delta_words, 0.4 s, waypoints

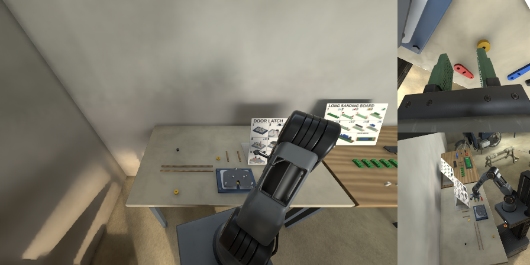R 381 682 393, 0 100 -1, 64 1 77, 40. Base. Camera 1615, 0 68 73, 100 0 0

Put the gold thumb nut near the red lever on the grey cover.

R right 34 down 42 away 18 tipaway 1 ccw 9 close 1 B500500500
